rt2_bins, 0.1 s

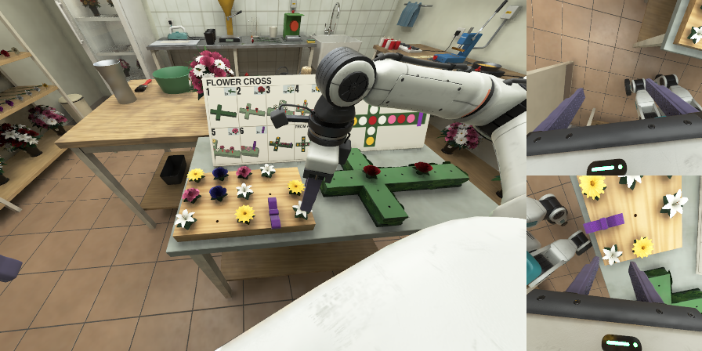R 328 -247 87, 0 -1 -100, 73 -69 0, 63. L 352 309 174, 0 0 -100, 0 -100 0, 128. Base. Head -26 46. Camera 142 -35 426, 62 -30 -72, -44 -90 0

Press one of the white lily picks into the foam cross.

0 128 130 124 128 128 128 130 128 128 128 128 128 128 0 128 128 128 128 128
